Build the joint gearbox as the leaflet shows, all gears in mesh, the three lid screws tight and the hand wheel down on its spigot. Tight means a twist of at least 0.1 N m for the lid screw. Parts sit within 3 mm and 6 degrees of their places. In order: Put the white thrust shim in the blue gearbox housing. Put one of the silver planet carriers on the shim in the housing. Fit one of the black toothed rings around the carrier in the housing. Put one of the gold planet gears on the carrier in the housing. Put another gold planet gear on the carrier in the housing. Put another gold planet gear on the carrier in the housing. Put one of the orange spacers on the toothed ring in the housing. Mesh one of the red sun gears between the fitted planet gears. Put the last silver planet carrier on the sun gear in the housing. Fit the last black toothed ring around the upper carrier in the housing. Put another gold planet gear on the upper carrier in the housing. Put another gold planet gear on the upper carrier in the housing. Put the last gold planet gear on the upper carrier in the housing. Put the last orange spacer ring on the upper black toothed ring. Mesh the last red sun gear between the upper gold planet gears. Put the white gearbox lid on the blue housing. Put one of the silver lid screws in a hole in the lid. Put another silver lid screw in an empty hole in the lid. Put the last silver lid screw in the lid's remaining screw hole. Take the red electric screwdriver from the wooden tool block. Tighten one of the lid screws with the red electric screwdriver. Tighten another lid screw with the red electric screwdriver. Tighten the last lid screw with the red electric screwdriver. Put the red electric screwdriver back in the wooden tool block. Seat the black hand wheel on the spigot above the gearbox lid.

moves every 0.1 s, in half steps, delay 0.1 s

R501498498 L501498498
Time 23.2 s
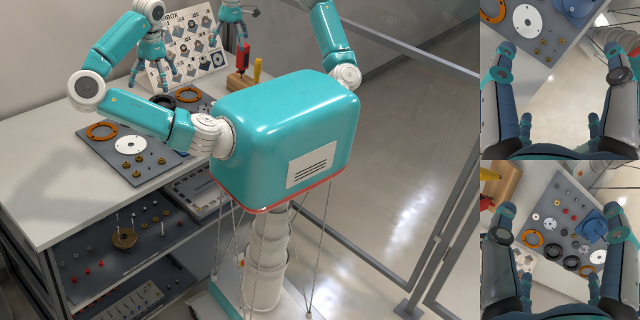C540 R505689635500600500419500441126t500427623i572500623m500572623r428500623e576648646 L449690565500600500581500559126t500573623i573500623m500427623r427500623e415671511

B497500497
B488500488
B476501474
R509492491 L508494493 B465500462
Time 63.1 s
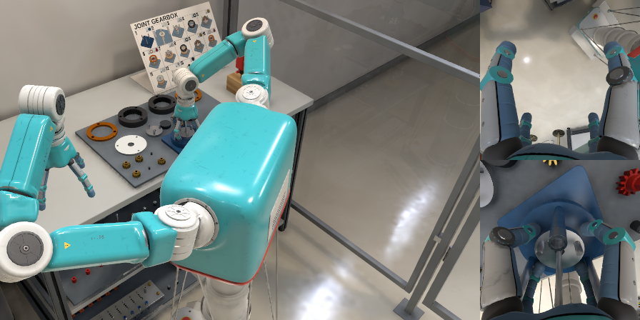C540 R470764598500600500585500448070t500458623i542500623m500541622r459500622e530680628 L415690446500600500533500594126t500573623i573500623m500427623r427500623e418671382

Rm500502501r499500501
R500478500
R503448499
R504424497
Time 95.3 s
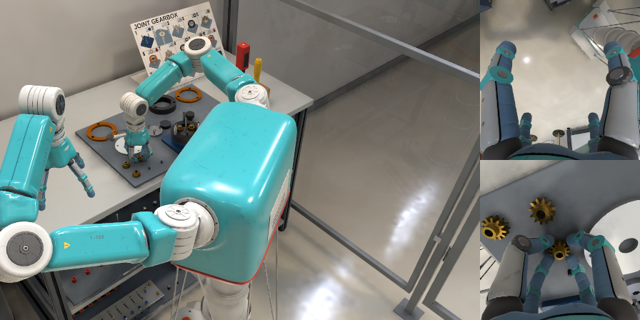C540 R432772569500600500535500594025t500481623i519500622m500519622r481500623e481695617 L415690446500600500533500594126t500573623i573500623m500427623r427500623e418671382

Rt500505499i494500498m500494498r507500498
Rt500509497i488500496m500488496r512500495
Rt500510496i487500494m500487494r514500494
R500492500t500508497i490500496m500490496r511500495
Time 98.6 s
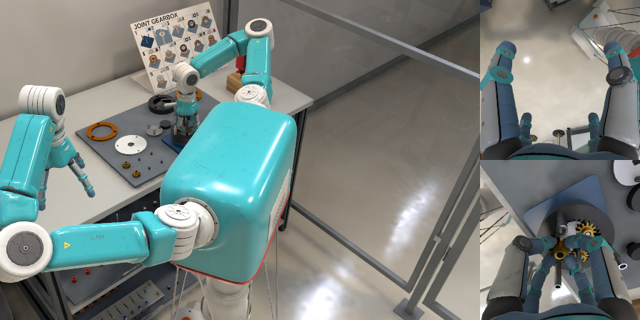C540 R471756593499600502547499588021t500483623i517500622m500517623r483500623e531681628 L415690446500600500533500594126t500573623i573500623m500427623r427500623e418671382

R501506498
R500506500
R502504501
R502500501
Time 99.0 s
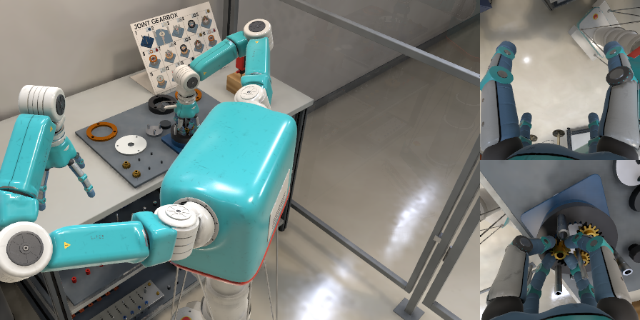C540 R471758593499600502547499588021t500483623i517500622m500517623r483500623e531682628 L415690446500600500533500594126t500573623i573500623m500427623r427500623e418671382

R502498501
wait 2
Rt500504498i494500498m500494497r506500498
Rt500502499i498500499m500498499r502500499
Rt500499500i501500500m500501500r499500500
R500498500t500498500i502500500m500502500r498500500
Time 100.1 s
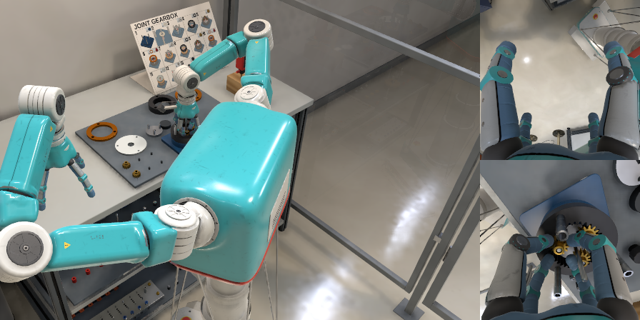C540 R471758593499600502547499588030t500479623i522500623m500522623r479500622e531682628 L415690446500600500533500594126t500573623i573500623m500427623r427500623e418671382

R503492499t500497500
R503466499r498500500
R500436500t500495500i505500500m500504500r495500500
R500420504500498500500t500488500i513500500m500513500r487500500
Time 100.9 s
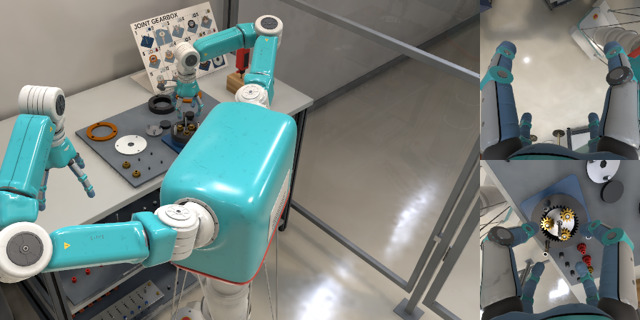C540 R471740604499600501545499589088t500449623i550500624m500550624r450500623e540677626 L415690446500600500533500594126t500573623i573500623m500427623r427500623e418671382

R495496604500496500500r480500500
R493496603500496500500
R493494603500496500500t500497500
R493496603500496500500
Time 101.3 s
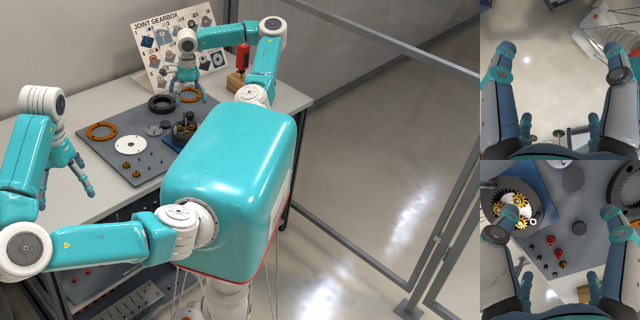C540 R469739628500600500542500591126t500430623i569500623m500569623r430500623e542677625 L415690446500600500533500594126t500573623i573500623m500427623r427500623e418671382

R493496603502496501500
R495496604503496499500
R495496604501494498500e466504506
R495498604
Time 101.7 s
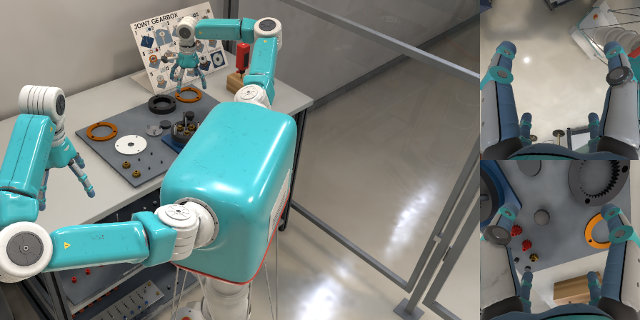C540 R468739651501600500539500592126t500430623i569500623m500570623r430500623e536679627 L415690446500600500533500594126t500573623i573500623m500427623r427500623e418671382

R493498603501496503500
R496502602502496501500
R496506593502496501500
R497530563500496500500
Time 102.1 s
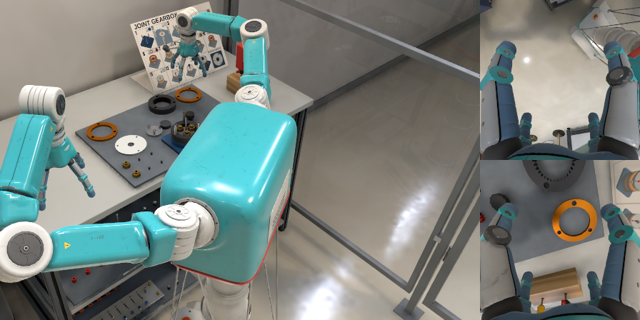C540 R467740673500600500536500593126t500430623i569500623m500570623r430500623e524683629 L415690446500600500533500594126t500573623i573500623m500427623r427500623e418671382

R498554532
R500562513
R500562504
R499564502
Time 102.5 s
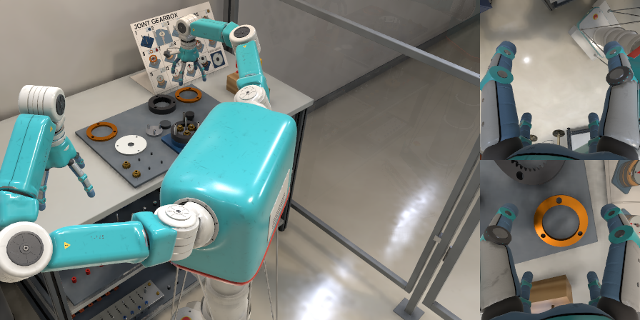C540 R466754678500600499535500594126t500430623i569500623m500570623r430500623e519689630 L415690446500600500533500594126t500573623i573500623m500427623r427500623e418671382

R500564500
R502556501
R502544501
R500524500
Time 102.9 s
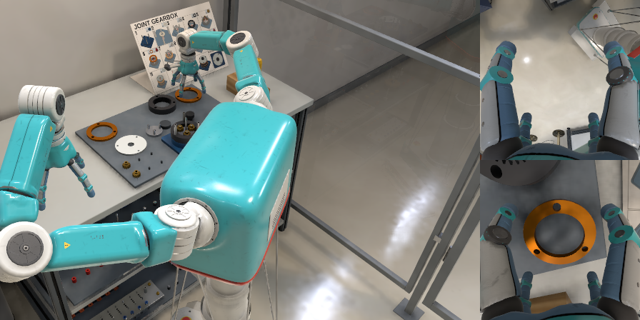C540 R466767678500600500535500594126t500430623i569500623m500570623r430500623e517695630 L415690446500600500533500594126t500573623i573500623m500427623r427500623e418671382

hold
hold
R503496499
R503498499
R501506498
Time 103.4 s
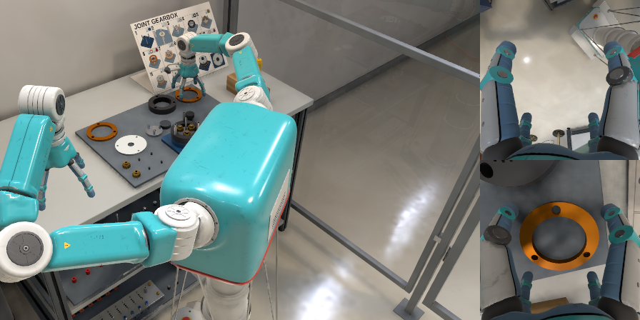C540 R466768678500600500535500594126t500430623i569500623m500570623r430500623e517695630 L415690446500600500533500594126t500573623i573500623m500427623r427500623e418671382

R501514498500498500500
R501516498
R501510498e494500499
R502504501
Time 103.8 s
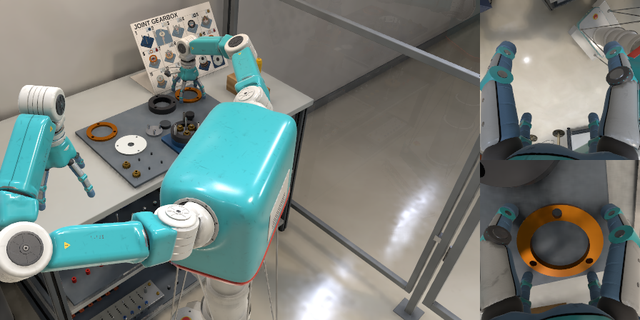C540 R466772678500600500534500594126t500430623i569500623m500570623r430500623e516697630 L415690446500600500533500594126t500573623i573500623m500427623r427500623e418671382

hold
R503496499
Rt500505500i496500500m500496500r504500500
Rt500513500i488500500m500489500r512500500
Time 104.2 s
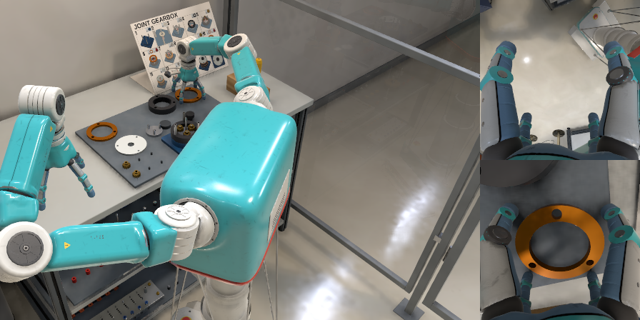C540 R466772678500600500534500594125t500431623i568500623m500569624r431500623e516696630 L415690446500600500533500594126t500573623i573500623m500427623r427500623e418671382

Rm500489500
Rt500503500i499500500m500499500r501500500
Rt500501501i495500502m500495502r505500502
Rt500506502i487500503m500488503r512500503
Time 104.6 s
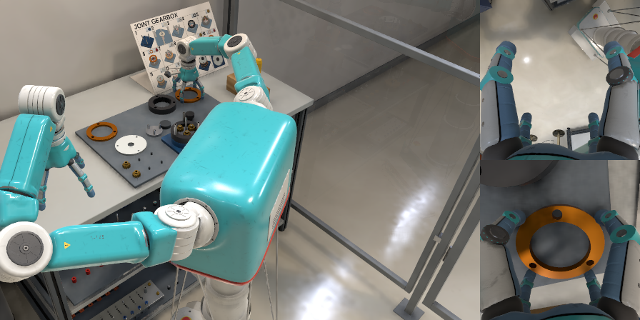C540 R466772678500600500534500594110t500439624i562500624m500562624r438500624e516696630 L415690446500600500533500594126t500573623i573500623m500427623r427500623e418671382

Rt500509502i484500502m500484502r516500502
hold
R501492498
R501464498
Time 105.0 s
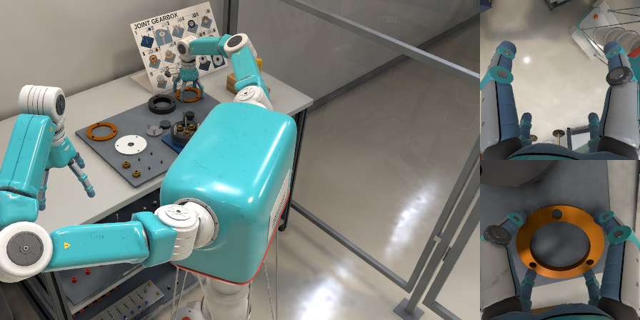C540 R466772678500600500535500594107t500440624i560500624m500560625r440500624e516696630 L415690446500600500533500594126t500573623i573500623m500427623r427500623e418671382

R501432498m500487501
R499412497
R499408497
R499408497
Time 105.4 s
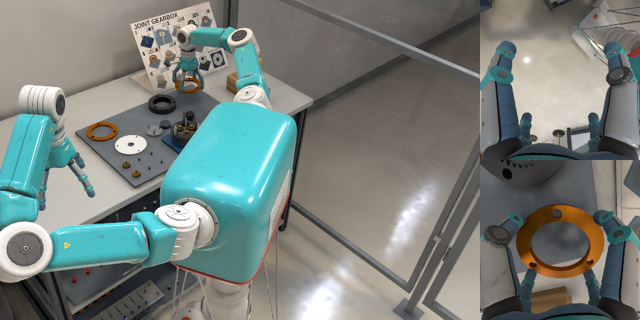C540 R466755677500600500534500594107t500440625i560500624m500560625r440500624e519689630 L415690446500600500533500594126t500573623i573500623m500427623r427500623e418671382

R502412496
R505426471500496500500
R506444441500492500500
R506466417500492500500
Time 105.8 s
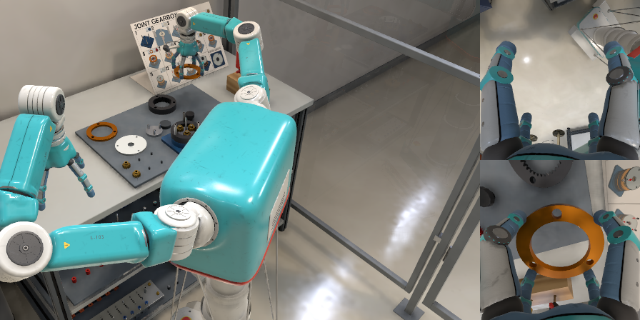C540 R466740671500600500532500595107t500440625i560500624m500560624r440500624e525683629 L415690446500600500533500594126t500573623i573500623m500427623r427500623e418671382

R504486402500492500500
R505496396500490500500
R505498392500490500500
R507496393498492499500
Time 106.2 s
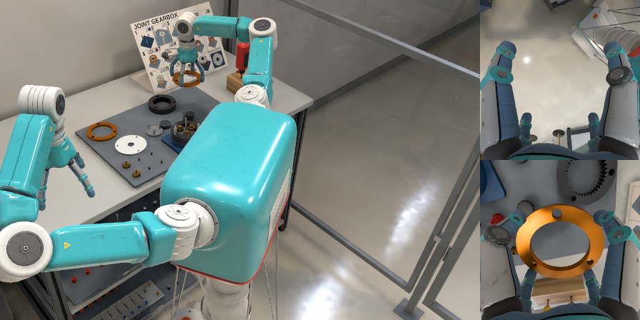C540 R467739648500600501525499597107t500440625i560500624m500560624r440500624e536679627 L415690446500600500533500594126t500573623i573500623m500427623r427500623e418671382

R507496393497492501500
R506498394497490501500
R504496393498490499500
R507494393500492500500
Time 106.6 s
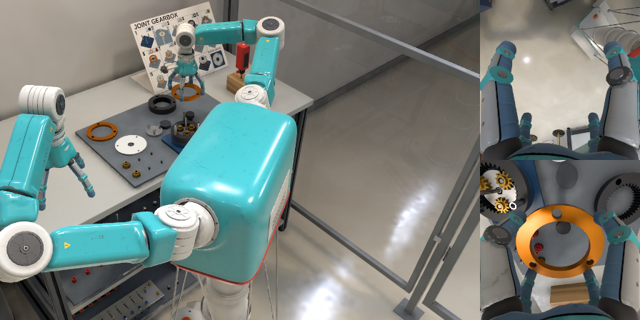C540 R468739625500600500518500598107t500440625i560500624m500560624r440500624e540678626 L415690446500600500533500594126t500573623i573500623m500427623r427500623e418671382

R507494391500492500500
R507496397498492499500
R505504410498492499500e477494502
R504518440498492499500
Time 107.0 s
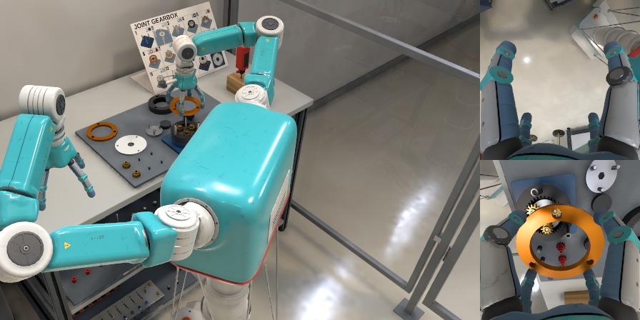C540 R470739602500600501512499599107t500440625i560500624m500560624r440500624e537677626 L415690446500600500533500594126t500573623i573500623m500427623r427500623e418671382

R504526469
R505524489498498499500
R503512499499498502500i486499501r513499501
R502506501i486499501r513499501
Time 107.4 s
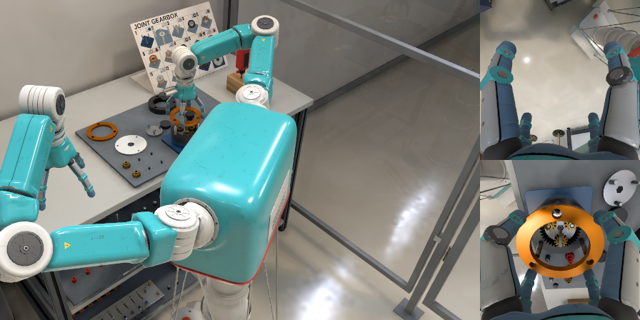C540 R470745598500600500509500600107t500440625i560500624m500560624r440500624e535677626 L415690446500600500533500594126t500573623i573500623m500427623r427500623e418671382

R502506501i486499501r513499501
Ri485499501r513499501
Ri485499501r513499501
Ri486499501r513498501
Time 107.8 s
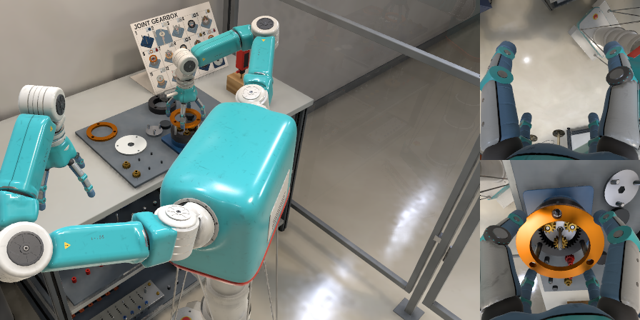C540 R470746599500600500509500600107t500440625i560500624m500560624r440500624e535678627 L415690446500600500533500594126t500573623i573500623m500427623r427500623e418671382

Ri486498501r514498501
Ri486498501r513498501
R502500501498500499500i485498501r513498501
R503504504i485498501r513498501
R502506501i485498501r513498501
R501506498i486498501r513498501
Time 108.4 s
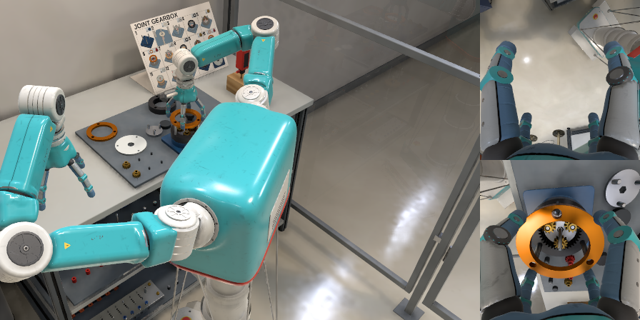C540 R470747599500600499509501600107t500440625i560500624m500560624r440500624e535678627 L415690446500600500533500594126t500573623i573500623m500427623r427500623e418671382

R501506498i486498501r514498501
R502506501i486498501r514498501
R502506501i485498501r513498501
R502506501t500507501i485498502r513498502
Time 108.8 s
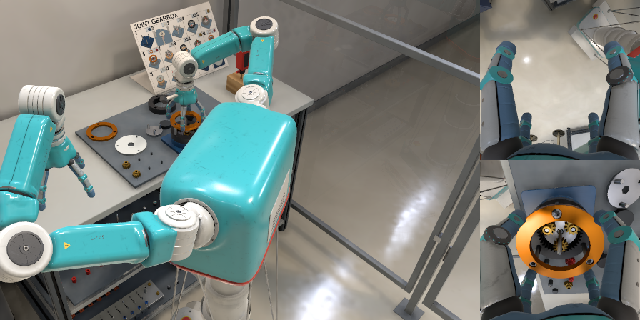C540 R470749599500600499509501600107t500440625i560500624m500560624r440500624e535679627 L415690446500600500533500594126t500573623i573500623m500427623r427500623e418671382

R500508500i485498502r513498502
R500508500i486498501m501487501r514498501
R502506501i486498501m501487501r514498501
R502506501i486498501m501487501r514498501
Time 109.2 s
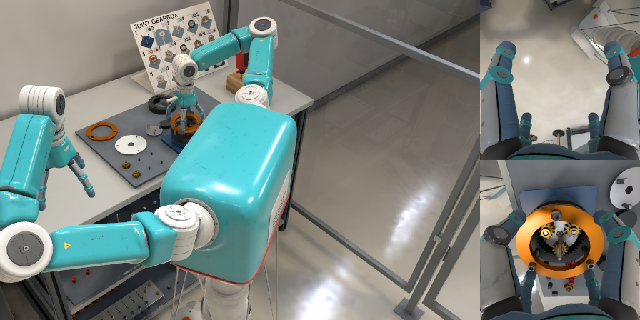C540 R470752599500600499509501600107t500439625i560500624m500560624r440500625e534679627 L415690446500600500533500594126t500573623i573500623m500427623r427500623e418671382

R502506501i486498501m501487501r513498501
R503506499i485497501m501487501r513497501
R503508499i485497501m501488501r513497501
R502508501i485497501m501487501r513497501
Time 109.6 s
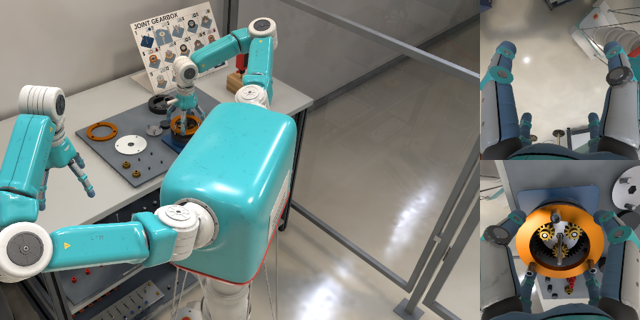C540 R470754599500600499509501600107t500439625i560500624m500560624r440500624e534680627 L415690446500600500533500594126t500573623i573500623m500427623r427500623e418671382

R502506501i485497501m501487501r513497501
R502506501i485497501m501487501r513497501
R502506501i485497501m501488501r513497501
R500502500i485497501m501488501r513497501
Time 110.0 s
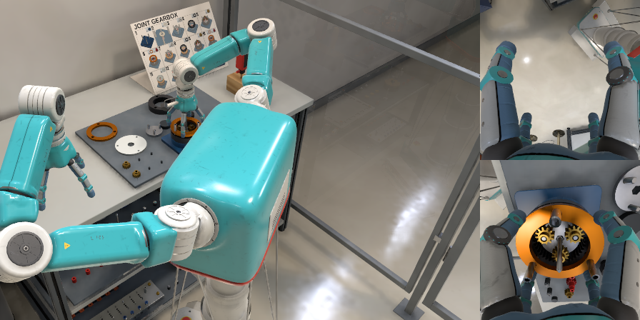C540 R470756599500600499509501600107t500439625i560500624m500559624r440500624e533681628 L415690446500600500533500594126t500573623i573500623m500427623r427500623e418671382

R502500501i485497501m501488501r513497501
R502500501i486497502m501488502r513497502
R503500499i486497502m501488502r513497502
Ri485497501m501488501r513497501
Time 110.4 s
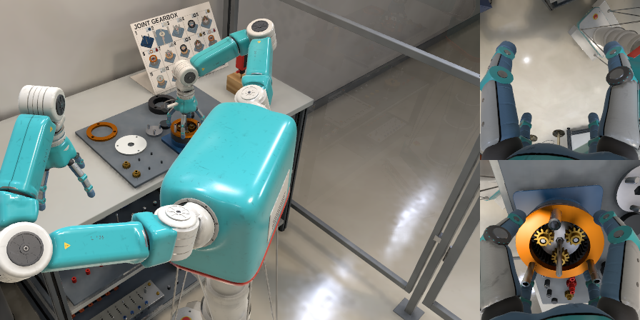C540 R470757599500600499509501600107t500439625i560500624m500560625r440500625e533681628 L415690446500600500533500594126t500573623i573500623m500427623r427500623e418671382

Ri485497501m501488501r513497501
Ri485497501m501488501r513497501
Rt500503500i492498501m501494501r507498501
Rt500499500i499499500m500501500r500499500
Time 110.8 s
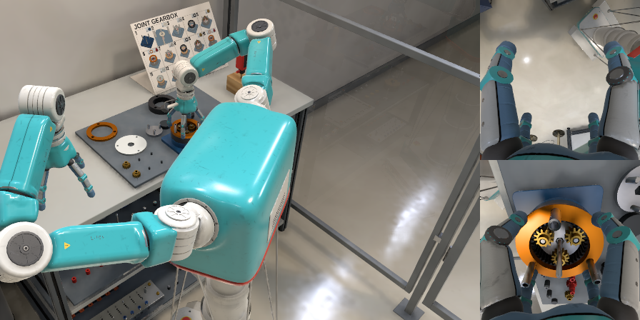C540 R470757599500600499510501600104t500440625i558500625m500557625r442500625e533681628 L415690446500600500533500594126t500573623i573500623m500427623r427500623e418671382

Rt500497500i503500500m500504500r497500500
Rt500496500i504500500m500505500r496500500
Rt500496500i504500500m500505500r495500500
Rt500496500i504500500m500504500r496500500
Rm500501500r499500500
Rt500498499m500502499r498500499
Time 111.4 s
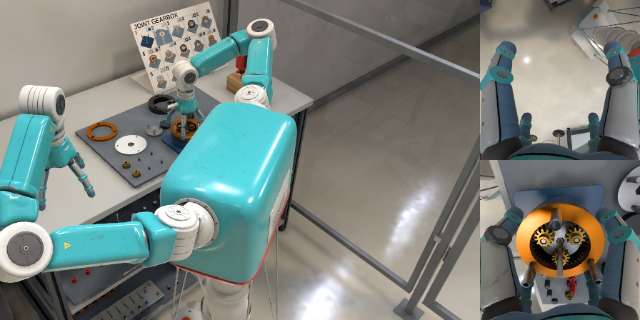C540 R470757599500600499509501600117t500434625i565500624m500564625r436500625e533681628 L415690446500600500533500594126t500573623i573500623m500427623r427500623e418671382

R500492500i502500499m500502499r498500499
R503464499t500499499m500503499r497500499
R504432500t500505499i499500499m500499499r501500499
R509418509500504500500t500513499i490500499m500490499r510500499
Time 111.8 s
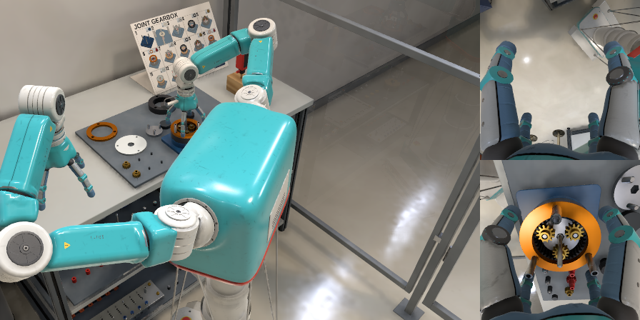C540 R471750599500600499509501600119t500434623i566500623m500566624r434500624e536679627 L415690446500600500533500594126t500573623i573500623m500427623r427500623e418671382

R519424525500510500500t500512500i489500500
R539452549500514500500t500509500i489500500m500490500r511500500
R554482572500514500500t500505500i488500500m500489500r512500500
R561498582501516498500t500504500i488500500m500488500r512500500
